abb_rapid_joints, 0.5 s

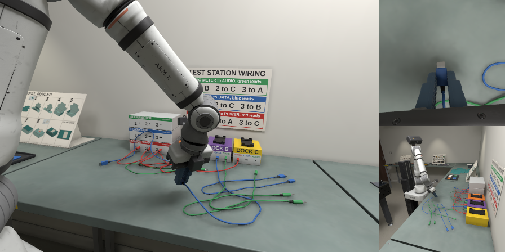R joints 40 13 122 31 52 -116, 430 -195 62, 23 33 -91, 81 -58 0, 15. Torso joints 400. Base. Camera -42 -416 324, 90 39 -20, 40 -92 4
MoveAbsJ [40.2,13.2,121.8,30.9,51.6,-115.5], vmax, fine, tool0;
g_MoveTo 14.7;
Set_torso [400.2];
Set_base [0.0,0.0,0.0];

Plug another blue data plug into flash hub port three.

MoveAbsJ [26.9,8.6,118.6,31.7,48.5,-89.7], vmax, fine, tool0;
g_MoveTo 0.0;
Set_base [-0.1,0.0,0.0];
